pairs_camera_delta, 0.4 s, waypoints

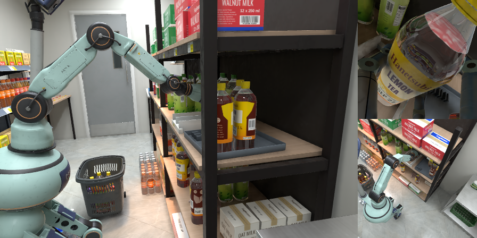R 177 -110 1173, 86 18 48, 45 20 -87, 88, tips 0 -48 154, 41 33 151, -46 32 152. Base. Camera 1204, -4 -97 -24

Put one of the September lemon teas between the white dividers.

position x=+46 y=+0 z=+9 rotation rx=+0.1 ry=-3.9 rz=-1.2 grip=-15 thumb thumb_x=+0 thumb_y=+29 thumb_z=-4 index index_x=-6 index_y=-17 index_z=+0 middle middle_x=+12 middle_y=-18 middle_z=+0 | base forward=+0 left=+0 turn_left=+0.0
